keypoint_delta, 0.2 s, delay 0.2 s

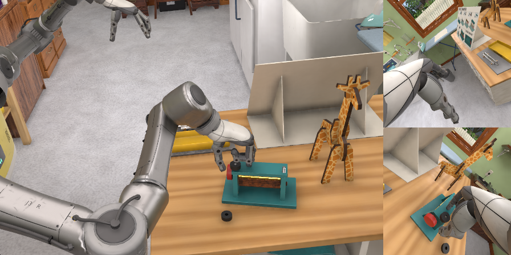R 57 648 800, 0 100 0, 99 0 11, 32, tips 13 17 134, 16 84 136, 6 47 80, -11 43 71. L -256 492 1343, 0 100 0, -98 0 -17, 104, tips 9 10 133, 25 -112 135, 6 -113 135, -11 -113 131. Camera 758, -5 55 83, 100 8 0

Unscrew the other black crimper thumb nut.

R500500501496500519502500481t500500500i500500500m500500500r500500500 L500500500500500500500500500
